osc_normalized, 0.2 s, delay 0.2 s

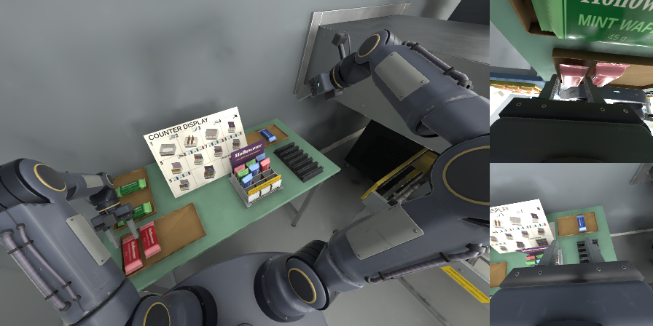R 514 -377 1267, 69 16 -71, 20 -98 -2, 52. L 341 343 903, -68 -18 -71, 26 -97 -1, 52. Base. Camera 48 -21 1534, 63 -18 -75, -27 -96 0

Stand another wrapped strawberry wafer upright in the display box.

[0.000, 0.000, 0.000, 0.000, 0.000, 0.000, 0.06, 0.001, 0.003, -0.002, 0.000, 0.000, 0.000, 0.05, 0.000, 0.000, 0.000]
